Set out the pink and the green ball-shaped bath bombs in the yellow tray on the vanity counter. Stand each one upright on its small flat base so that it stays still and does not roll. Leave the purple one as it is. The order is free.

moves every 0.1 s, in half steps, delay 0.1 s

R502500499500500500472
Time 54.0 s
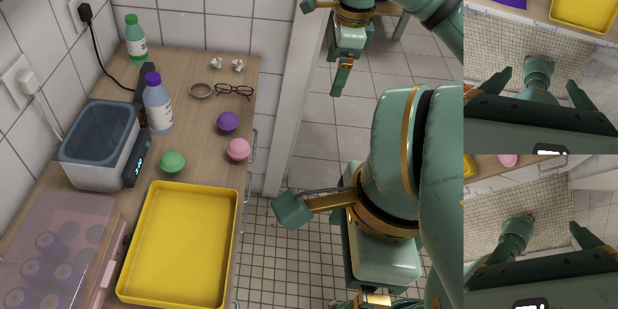C550 R559611396500600500512500599110e619586425 L536594285500600501512499599110e548545214

R492508498501500502500
R478520495502500506500 L502498499
R458538489501500513500
R439554486502500522500
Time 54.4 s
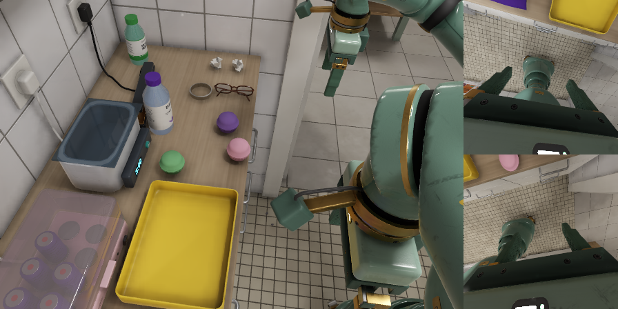C550 R554616395495600501512500599082e617587425 L536594285500600501512499599110e548545214

R424566484504500528500
R417570481504500533500
R414572481505500537500
R416572482505500537500
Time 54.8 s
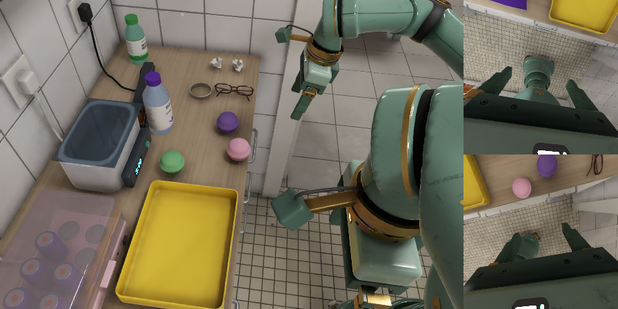C550 R537632391473596504513499599082e613594424 L536594285500600501512499599110e548545214

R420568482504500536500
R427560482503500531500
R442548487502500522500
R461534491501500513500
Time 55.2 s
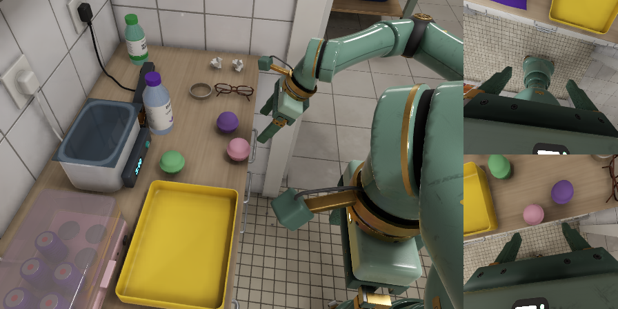C550 R521645388454588506513500599082e608602422 L536594285500600501512499599110e548545214

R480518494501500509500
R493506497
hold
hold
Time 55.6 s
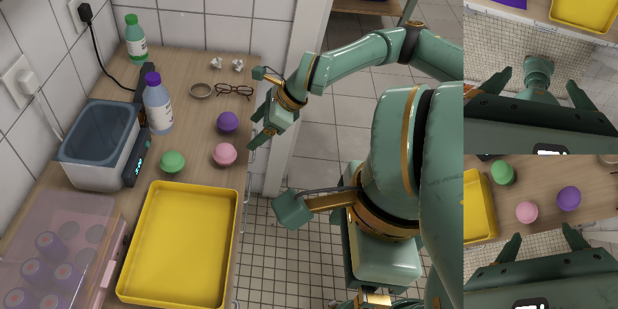C550 R518648387450587506513500599082e607604422 L536594285500600501512499599110e548545214

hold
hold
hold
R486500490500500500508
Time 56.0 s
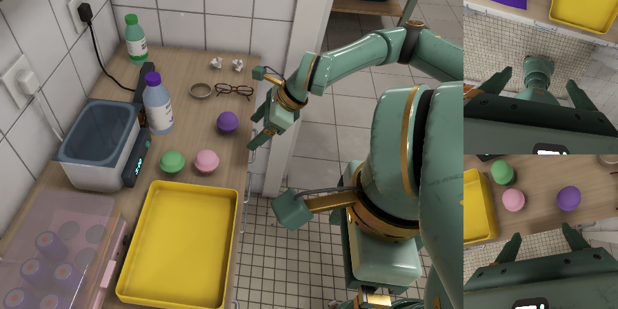C550 R518648387450587506513500599082e607604422 L536594285500600501512499599110e548545214

R469502477
R454504465
R447506458
R456504464
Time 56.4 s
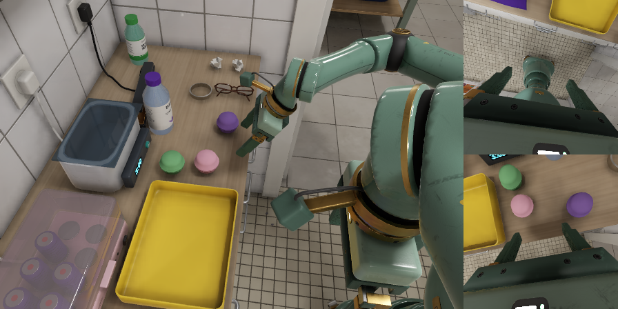C550 R509649380451587506513500599082e596609417 L536594285500600501512499599110e548545214

R471502476
R485498488
hold
hold
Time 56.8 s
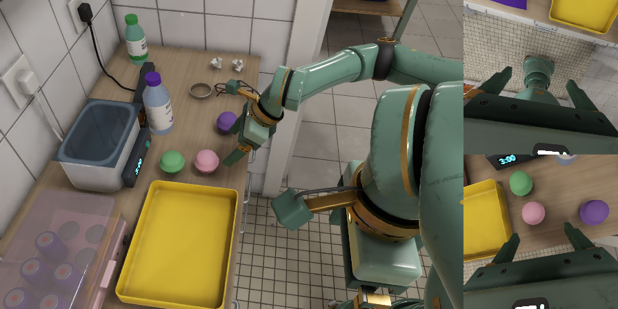C550 R505649377450587506513500599090e592610414 L536594285500600501512499599110e548545214

hold
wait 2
R488500500500488500492
R473502498500476500500
R469508496500470500500
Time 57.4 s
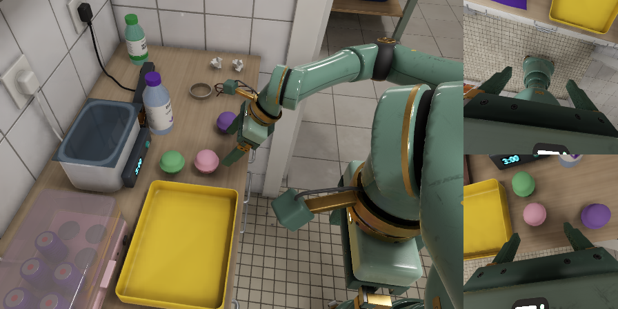C550 R502649377450587502504500600082e591611413 L536594285500600501512499599110e548545214

R471512495500466500500
R473524495500468500500
R474536493500472500500
R471546492501484502500
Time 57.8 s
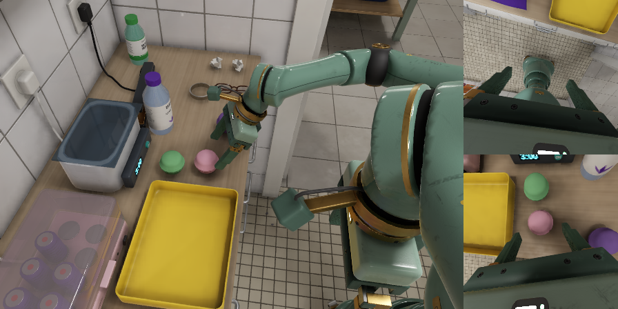C550 R495655376452587490480500598082e588614410 L536594285500600501512499599110e548545214

R471548492
R480540494
R486526497500500500500
R493512497
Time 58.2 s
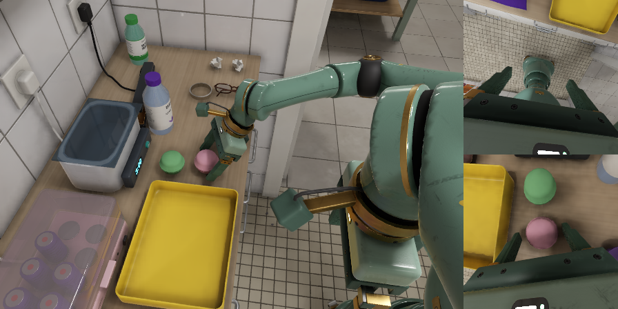C550 R490664375452587489478500597082e585618406 L536594285500600501512499599110e548545214

hold
R502500499
R503500501500500500462
hold
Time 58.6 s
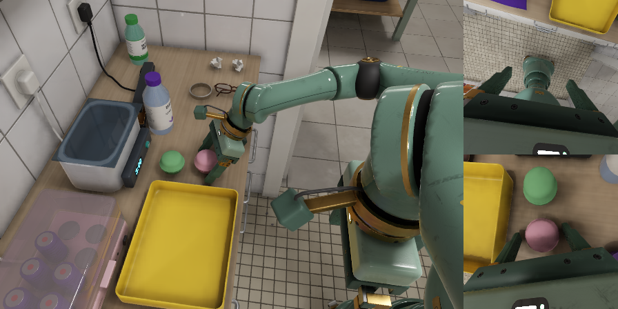C550 R490664374452587489478500597065e584618406 L536594285500600501512499599110e548545214

hold
hold
R500496500
R500480500
R499458498
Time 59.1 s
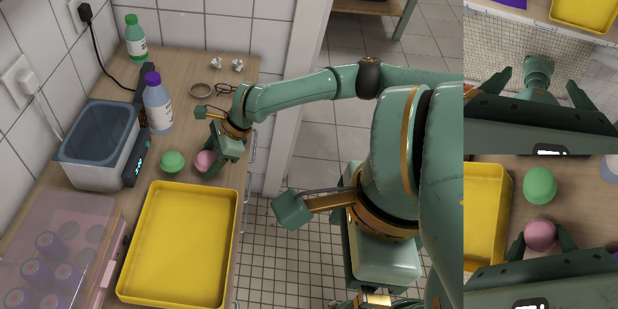C550 R490663375452587489478500597058e584618406 L536594285500600501512499599110e548545214

R502438499
R502426499
R500436500
R500456500
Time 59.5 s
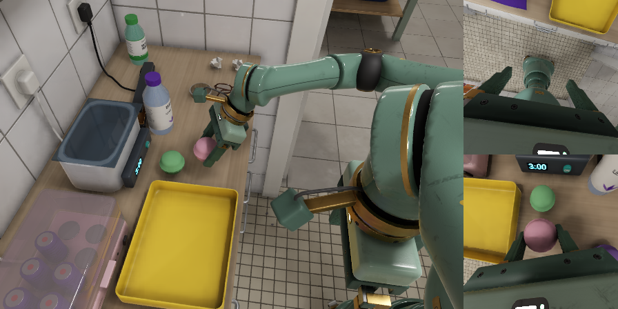C550 R490649374452587489478500597058e583612408 L536594285500600501512499599110e548545214

R502478499
hold
hold
R498498485498502501500
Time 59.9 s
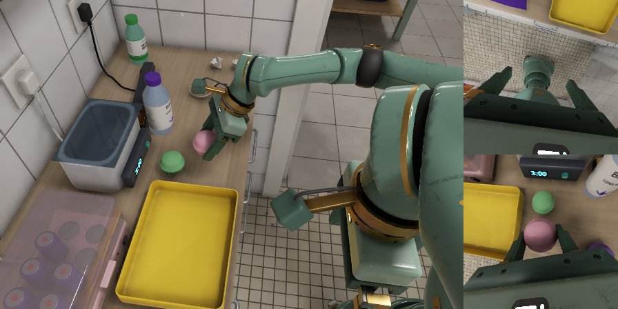C550 R490647374452587489478500597058e582611408 L536594285500600501512499599110e548545214

R495498465498504501500
R490498443501508502500
R485496424503514501500
R484496411502518499500
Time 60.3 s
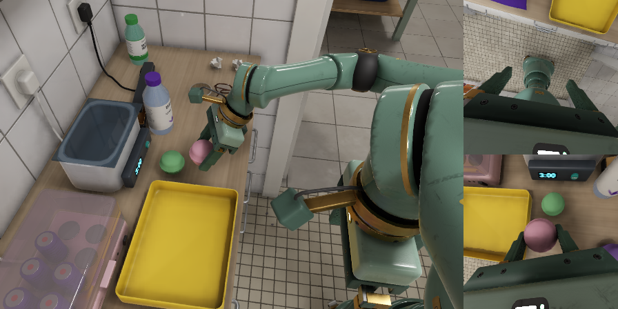C550 R488647363451587492484500599058e576612402 L536594285500600501512499599110e548545214

R482496405500518500500
R482496405499520503500
R483496406501520502500
R484494404500520500500
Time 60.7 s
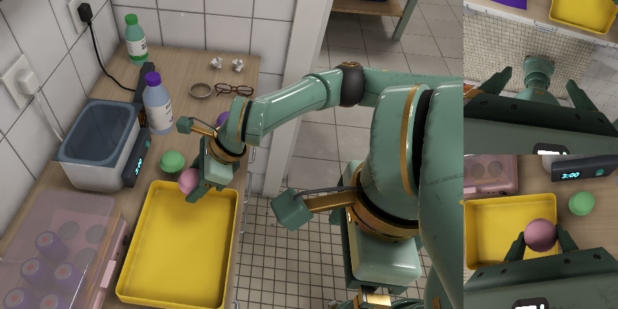C550 R483646342450587500499500600058e565612389 L536594285500600501512499599110e548545214

R483496402500518500500
R483506406501516502500
R485522413501512502500
R489544431e485510439
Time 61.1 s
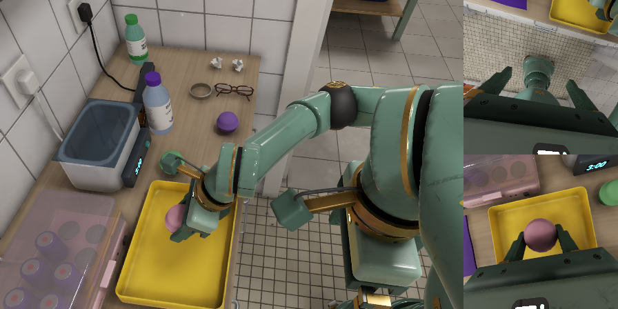C550 R479649321451587506512499599058e556612370 L536594285500600501512499599110e549545214

R493562455
R498560478498500501500
R500548493
R503534501
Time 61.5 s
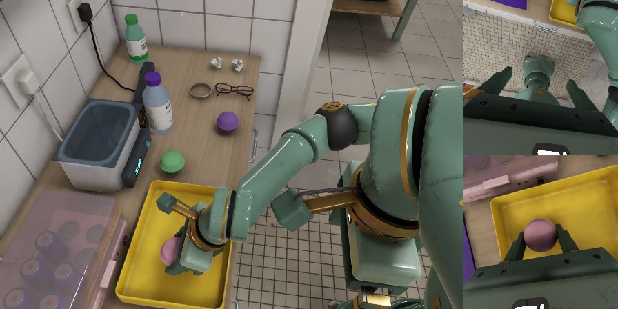C550 R478661314451587506513500599058e556616363 L536594285500600501512499599110e548545214

R503524501
R501512502
hold
hold
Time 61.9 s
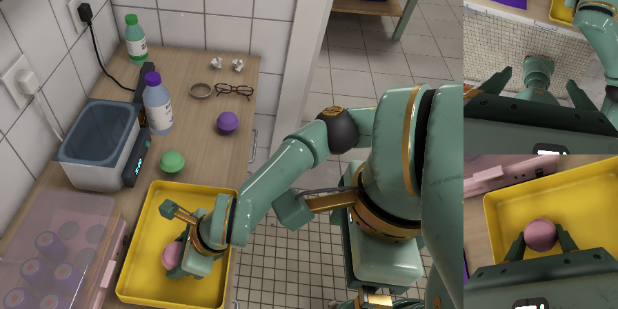C550 R478663314450586506512500599058e556618363 L536594285500600501512499599110e548545214

R501506502502500499521
hold
hold
hold
R503494501
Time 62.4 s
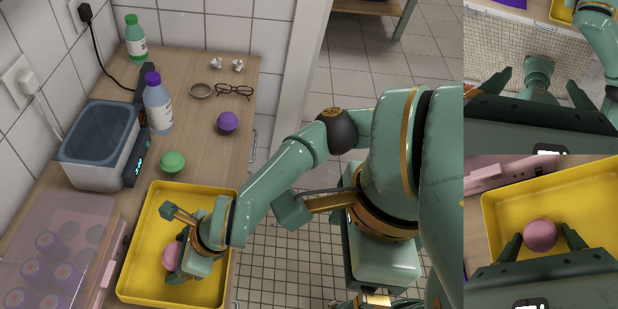C550 R478664315450587507512499599079e556618363 L536594285500600501512499599110e548545214

R504480500
R504462500
R508438502
R510420508
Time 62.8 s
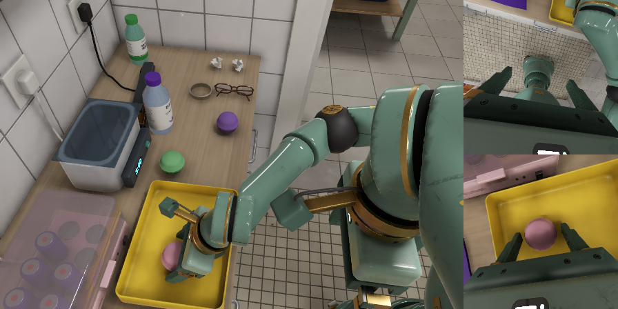C550 R479659315450587507512499599079e556615364 L536594285500600501512499599110e548545214

R508424535499496498500
R504440566499492498503
R499470588500484500500e522486576 L501500502
R495494598500476500500
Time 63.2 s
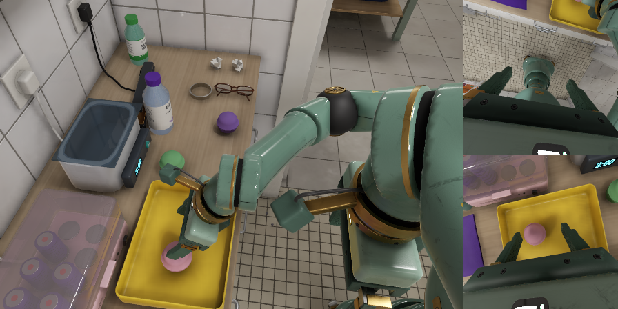C550 R480644325450587504508500600082e558610376 L536594285500600501512499599110e548545214

R495504600499470498500
R495506598499468498500
R495508598500468500500
R496506599500466500500
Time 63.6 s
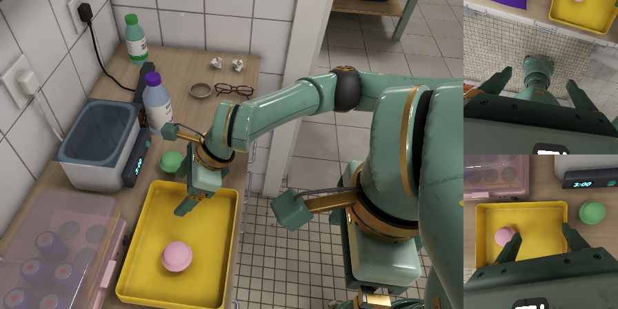C550 R479645346451587492485500599082e566611391 L536594285500600501512499599110e548545214

R496506599500466500500
R497506596500470500500
R497504589500474500500
R497504578500480500500
